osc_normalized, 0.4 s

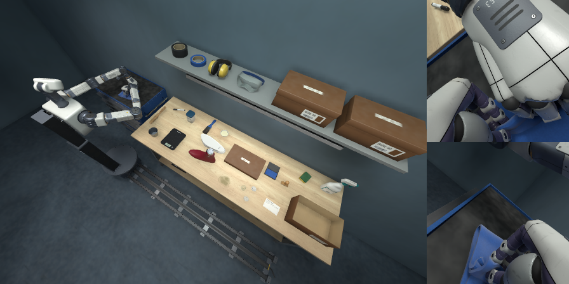R 552 -40 102, 0 30 -95, 0 95 30, 0, tips 15 37 125, 22 52 126, 4 50 127, -13 47 122, -28 49 110. L 655 -46 101, 0 31 -95, -1 95 31, 3, tips 15 -33 126, 22 -53 126, 4 -51 127, -12 -47 122, -28 -49 109. Base. Camera -184 -1455 1342, 46 20 -87, 46 -88 5

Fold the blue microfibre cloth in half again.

[-0.002, -0.002, 0.000, 0.005, -0.005, 0.000, 1.00, 0.000, 0.000, 0.000, 0.000, 0.000, 0.000, 0.000, 0.000, 0.000, 0.000, 0.000, 0.000, 0.000, 0.000, 0.000, 0.000, -0.004, 0.001, 0.000, 0.000, 0.000, 1.00, 0.000, 0.000, 0.000, 0.000, 0.000, 0.000, 0.000, 0.000, 0.000, 0.000, 0.000, 0.000, 0.000, 0.000, 0.000, 0.000, 0.000, 0.000]
